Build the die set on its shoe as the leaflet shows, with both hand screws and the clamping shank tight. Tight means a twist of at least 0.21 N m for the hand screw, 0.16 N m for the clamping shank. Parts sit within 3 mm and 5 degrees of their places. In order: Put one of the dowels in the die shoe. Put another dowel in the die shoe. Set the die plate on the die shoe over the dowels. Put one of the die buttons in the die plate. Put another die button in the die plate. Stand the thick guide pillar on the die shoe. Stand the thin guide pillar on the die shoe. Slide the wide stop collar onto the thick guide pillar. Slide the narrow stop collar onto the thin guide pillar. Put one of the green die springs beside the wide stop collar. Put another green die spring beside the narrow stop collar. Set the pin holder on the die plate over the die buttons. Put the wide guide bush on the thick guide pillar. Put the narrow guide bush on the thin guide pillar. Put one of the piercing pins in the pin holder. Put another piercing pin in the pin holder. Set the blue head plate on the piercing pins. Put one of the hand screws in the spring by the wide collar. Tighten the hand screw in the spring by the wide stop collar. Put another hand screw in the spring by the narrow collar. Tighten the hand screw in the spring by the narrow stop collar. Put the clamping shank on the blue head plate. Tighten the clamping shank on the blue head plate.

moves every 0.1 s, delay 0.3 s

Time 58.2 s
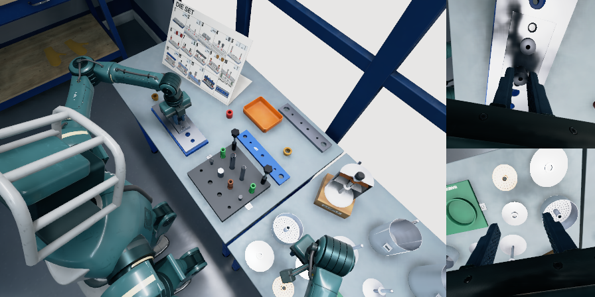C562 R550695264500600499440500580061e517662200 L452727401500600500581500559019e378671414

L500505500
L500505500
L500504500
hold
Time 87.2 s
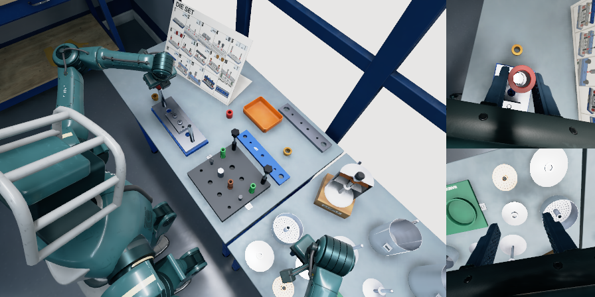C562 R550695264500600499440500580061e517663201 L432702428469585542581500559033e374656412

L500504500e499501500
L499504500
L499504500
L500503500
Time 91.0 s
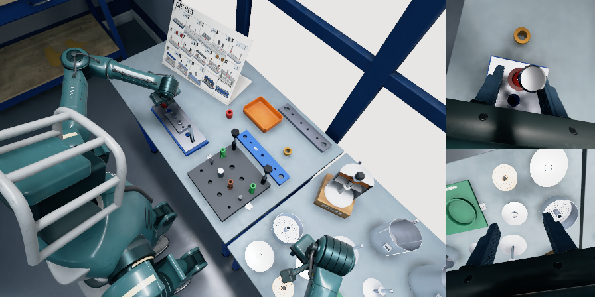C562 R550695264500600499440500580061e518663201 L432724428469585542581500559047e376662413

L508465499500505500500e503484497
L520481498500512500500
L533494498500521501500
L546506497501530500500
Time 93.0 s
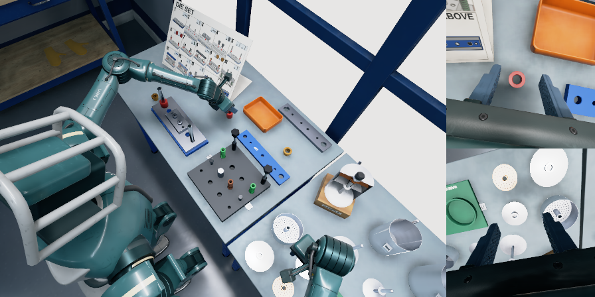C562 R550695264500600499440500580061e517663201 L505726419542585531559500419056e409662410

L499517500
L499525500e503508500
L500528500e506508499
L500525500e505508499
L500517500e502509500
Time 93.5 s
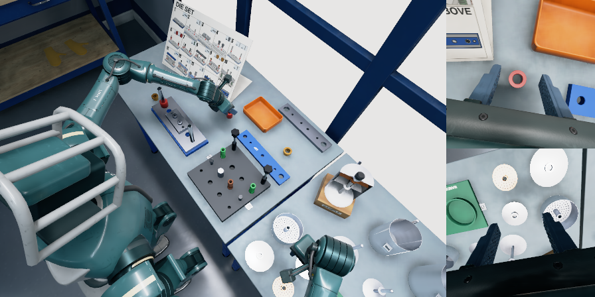C562 R550695264500600500440500580061e517663201 L505729419542585531559500420056e409664410

L500510500e502507500
L500506500
hold
L500501500
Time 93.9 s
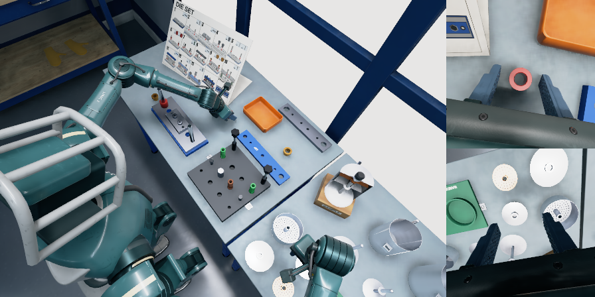C562 R550695264500600499440500580061e517662201 L505740419542585531559500420056e411668410

L500500500500501500460
L500500500500500500460
L500500500500500500460
L500500500500500500460
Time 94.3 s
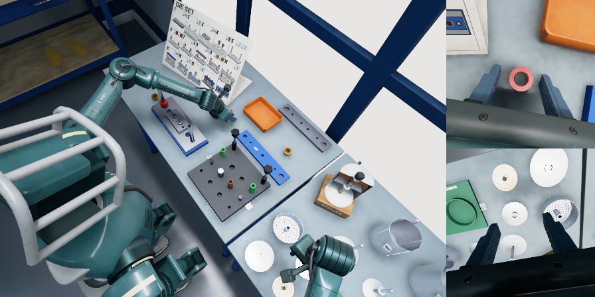C562 R550695264500600499440500580061e517663201 L505741419542585531559500420056e411668410

L500500500500500500467
hold
hold
hold
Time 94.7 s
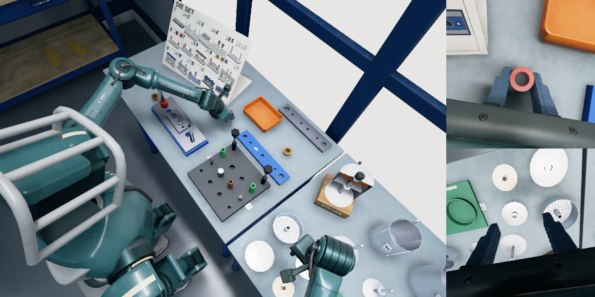C562 R550695264500600499440500580061e517663201 L505741419542585531559500419029e411669410

L500495500
L500490500
L500487500
L499488500
L500492500
hold
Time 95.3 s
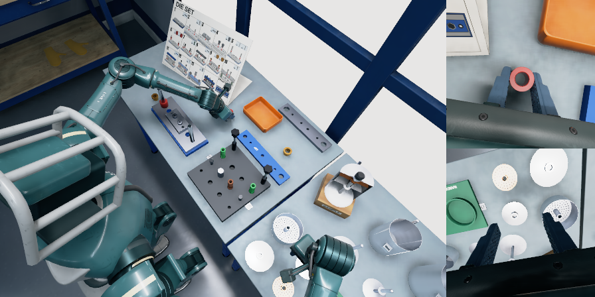C562 R550695264500600499440500580061e517663201 L505739419542585531559500419029e411668410

hold
hold
Le503491498
Le508480495
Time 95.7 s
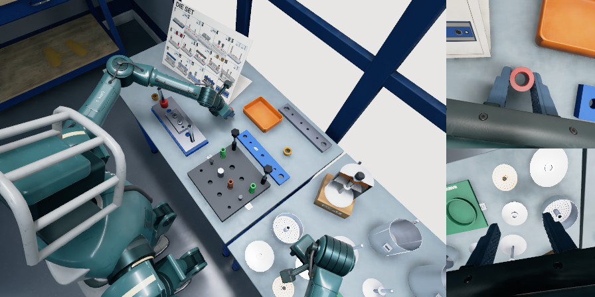C562 R550695264500600499440500580061e517663201 L505736419542585531559500419029e410666410

Le507477494
L500499500e509479493
Le511478491
Le510478490
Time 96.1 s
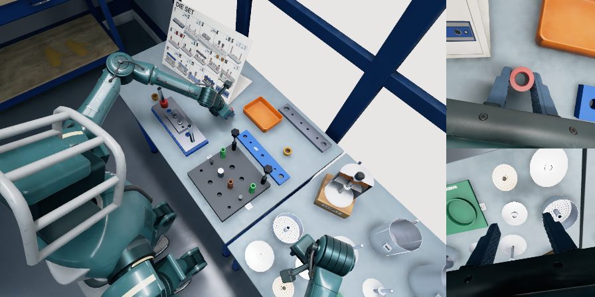C562 R550695264500600499440500580061e517663201 L505736419542585531559500419029e412662409

L500499500
hold
hold
hold
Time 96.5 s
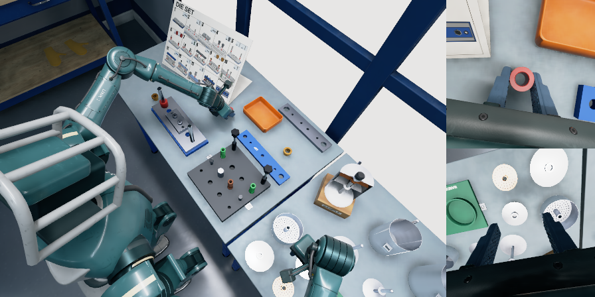C562 R550695264500600499440500580061e517663201 L505736419542585531559500419029e416653406

hold
Re499496498 L495496499
L490491499e487496506
L481483498e473500511
L472478496e461505514
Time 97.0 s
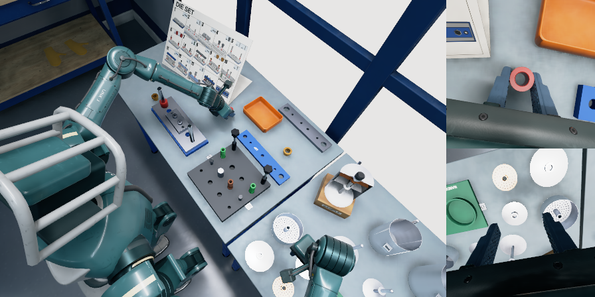C562 R550695264500600499440500580061e517663201 L505736419542585531559500419029e416652406

L466470496e454504513
L463468497e454500509
L465470497e458494504
L469474496
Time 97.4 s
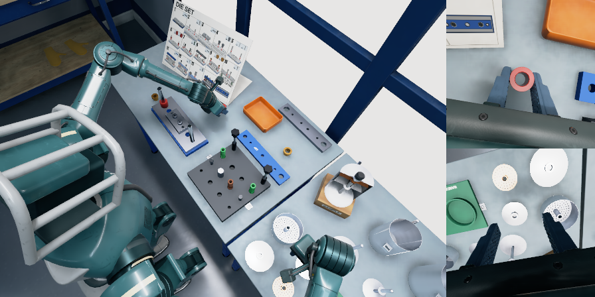C562 R550695264499600499440500580061e517662200 L495728418542585531559500419029e406652409

L477481496
L486488498
L493494499
hold
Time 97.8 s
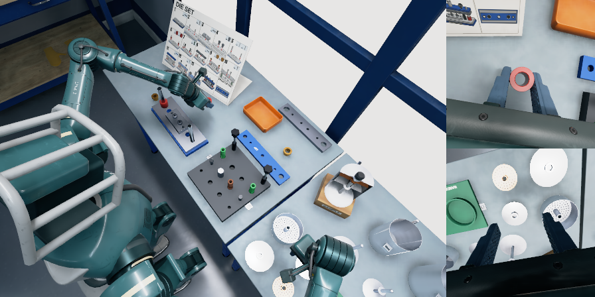C562 R550695264500600500440500580061e517662200 L480715416542585531559500419029e385651412

hold
hold
B500502500
B501507500
B501514499
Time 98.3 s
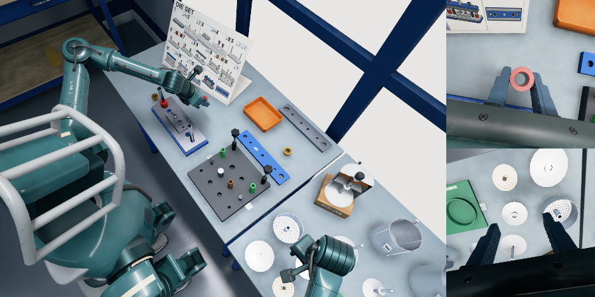C562 R550695264500600499440500580061e517662200 L479714416542585531559500419029e383650412

B502521498
B502527498
B503532498
B503533498
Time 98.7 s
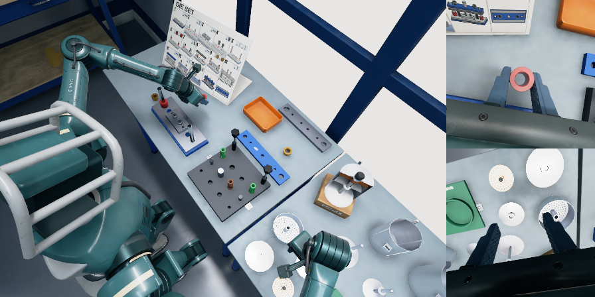C562 R548695267499600500440500580061e516662203 L477714419542585531559500419029e382650414

B503533498
B502531499
B502527499
B502521499
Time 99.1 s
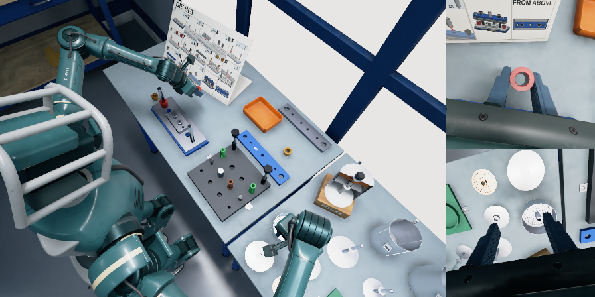C562 R541695277500600499441500581061e508662213 L470714430542585531559500419029e376650425

B501514499
B500507499
hold
hold
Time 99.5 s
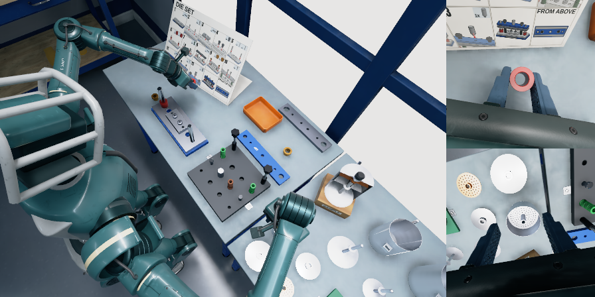C562 R535695287500600499441500581061e501662224 L465714440543585531558500419029e369650436

hold
hold
hold
Le499507502
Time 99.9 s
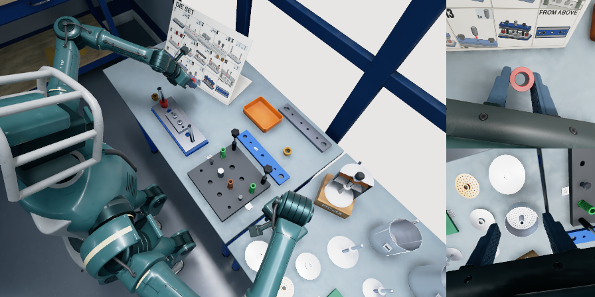C562 R535695287500600499441500581061e501662224 L465714440543585531558500419029e369650437

Le498516504
Le496522505
Le497522504
Le499521503
Le498521503
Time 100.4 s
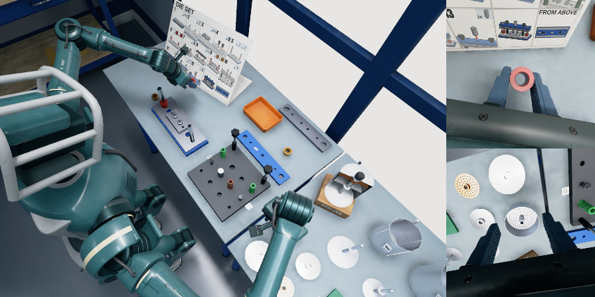C562 R535695287500600500441500581061e501661224 L465714440543585531558500419029e369653438

Le500520502
Le499521502
L500500500e501520501
Le501518501
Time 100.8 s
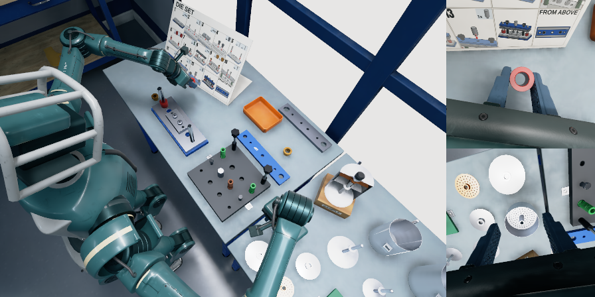C562 R535695287500600500441500581061e501662224 L465714440543585531558500419029e368665439

Re501504501 Le501515500
L500499500
hold
hold
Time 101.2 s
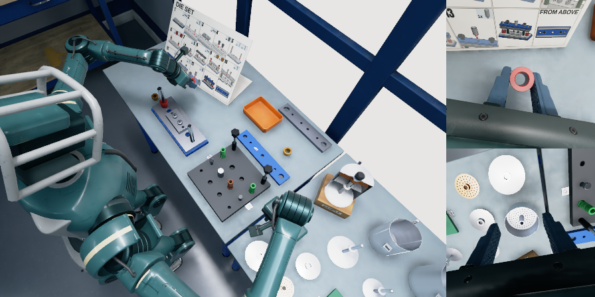C562 R535695287500600499441500581061e501662224 L465714440543585531558500419029e368671440

hold
hold
B500502497
B499507490
B497515481
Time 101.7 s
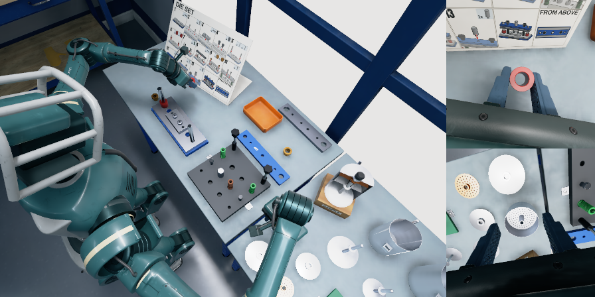C562 R535695287500600499441500581061e501662224 L465714440543585531558500419029e368673440

B496523473
B495529466
B495532461
L500500500 B495533459
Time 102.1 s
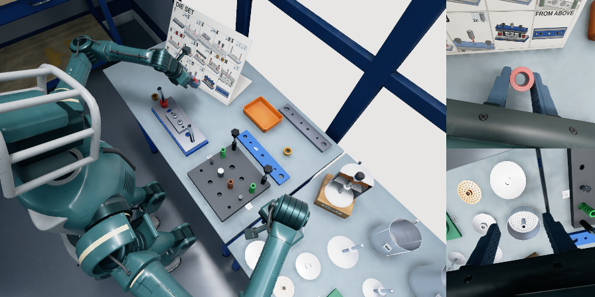C562 R529695283499600500445500584061e492662223 L467714440544585529554500416029e370673445

B496532460
B496530463
B496525469
B497519476
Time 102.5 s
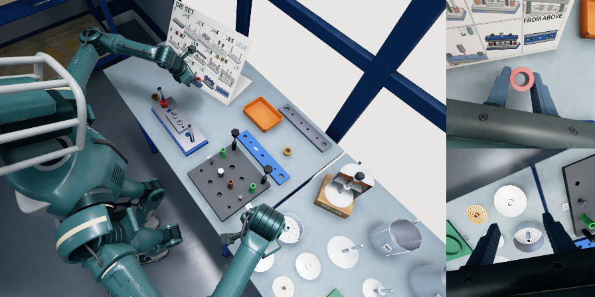C562 R517695279500600500454500589061e477662222 L472714441547585524545500411029e375673454

B498512485
hold
hold
hold
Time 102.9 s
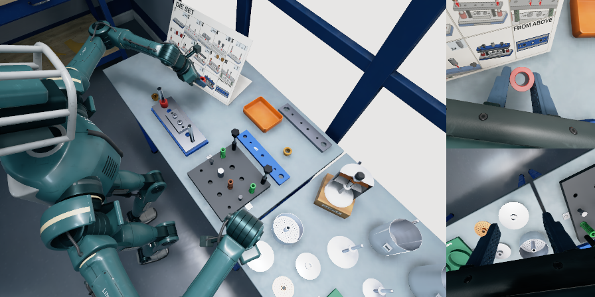C562 R507695276500600500462500593061e461662223 L476714441549585520537500407029e381673463

hold
hold
hold
Le500491501
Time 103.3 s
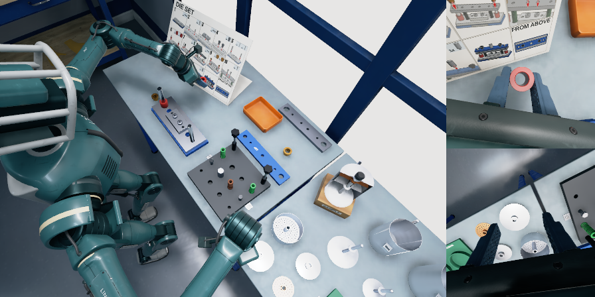C562 R507695275499600500463500593061e459662223 L476714441549585519537500407029e382673464

Re500499500 Le499483500
L500499500e498480500
Le499480499
Le500479498
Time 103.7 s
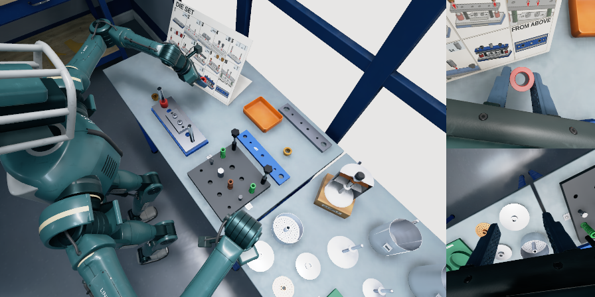C562 R507695276499600500463500593061e459662223 L476714441549585519536500407029e382672464

Le500480498
L500499499e501480497
Le501478496
Le501477495
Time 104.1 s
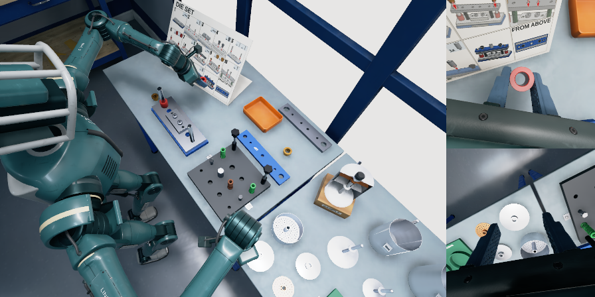C562 R507695276499600500463500593061e459662223 L476714441549585519537500407029e382661464

Le502478494
hold
hold
hold
